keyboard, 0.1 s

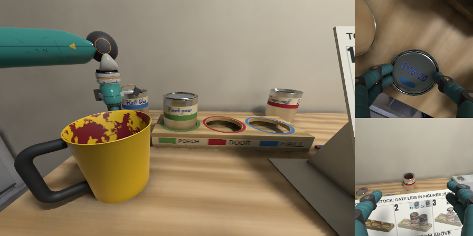R 427 -147 121, 13 34 93, 99 -1 -13, 112, tips 0 -65 145, 12 64 146, -12 64 147. L -189 192 376, 1 100 0, 44 0 -90, 68, tips 0 41 145, 12 -43 147, -12 -44 147. Base. Head 28 22. Camera 214, 0 37 93, 100 0 0

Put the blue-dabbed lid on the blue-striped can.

L> x15
